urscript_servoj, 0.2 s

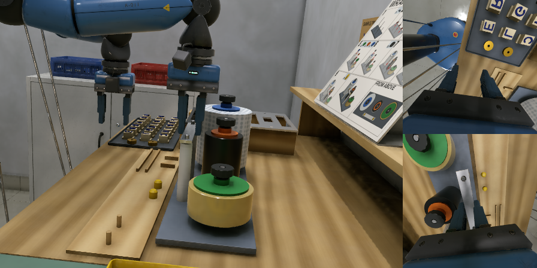R joints -11 6 92 0 -99 -80, 468 -142 137, 0 0 -100, -100 0 0, 21. L joints -34 -24 111 0 -87 -51, 247 106 83, -1 1 -100, 99 10 -1, 52. Torso joints 843. Base. Camera 525 -860 303, -5 97 -24, 99 7 8
servoj([-0.1880, 0.1081, 1.6097, -0.0031, -1.7192, -1.3877]) # right
rq_move(198) # right
servoj([-0.5850, -0.4186, 1.9351, -0.0012, -1.5255, -0.8856]) # left
rq_move(114) # left
set_torso([0.843])
set_base([0.000, 0.000, 0.0000])

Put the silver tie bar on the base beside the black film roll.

servoj([-0.1882, 0.1083, 1.6054, -0.0033, -1.7148, -1.3881]) # right
rq_move(255) # right
set_base([0.000, 0.000, -0.0001])
